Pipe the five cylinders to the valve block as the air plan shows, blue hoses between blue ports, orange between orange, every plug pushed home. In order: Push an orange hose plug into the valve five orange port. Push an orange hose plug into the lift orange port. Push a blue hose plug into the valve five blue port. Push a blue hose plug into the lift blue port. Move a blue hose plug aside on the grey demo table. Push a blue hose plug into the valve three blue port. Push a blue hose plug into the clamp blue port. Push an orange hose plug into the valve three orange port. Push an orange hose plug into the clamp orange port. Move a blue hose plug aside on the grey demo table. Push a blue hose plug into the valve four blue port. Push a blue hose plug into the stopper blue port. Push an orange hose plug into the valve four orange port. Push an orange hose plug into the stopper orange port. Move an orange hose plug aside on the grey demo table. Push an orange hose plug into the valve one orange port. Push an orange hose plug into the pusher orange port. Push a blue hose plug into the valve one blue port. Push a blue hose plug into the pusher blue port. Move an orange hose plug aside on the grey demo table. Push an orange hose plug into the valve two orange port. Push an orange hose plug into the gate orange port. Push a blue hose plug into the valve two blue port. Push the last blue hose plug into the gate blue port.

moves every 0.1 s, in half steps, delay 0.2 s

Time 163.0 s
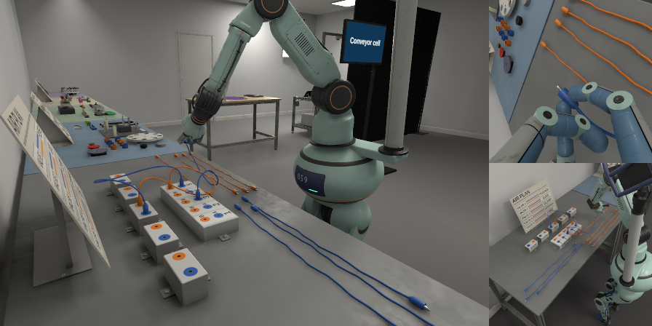C517 R447563528456567559532574440018t500529602i512499643m490496641e522450500

R480398428463534497500
R479398431453530494500
R476398430444526493500
R473410420437518491500
R468428414434508488500
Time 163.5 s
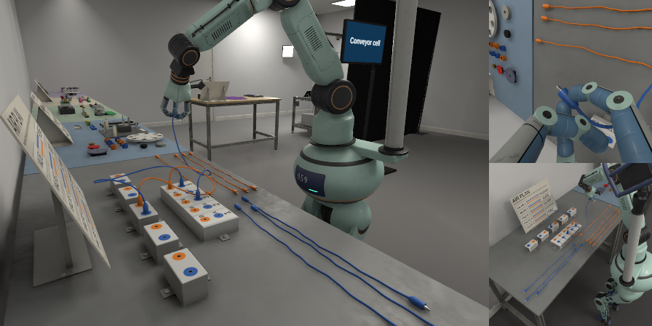C517 R442535509474585545509549413018t500529602i512499643m490496641e533442499

R458462403430498483500
R450500399427492480500
R446538405423488477500
R447564413421484476500
R454582421418484479500
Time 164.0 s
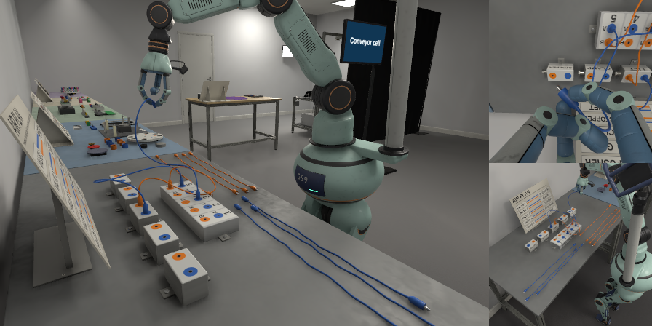C517 R432525482489598486509487401018t500529602i512500643m490496641e526446503

R459592428417488482500
R469602439426492484500
R480612450442496487500
R493614458466496489500
R505612462486494490500
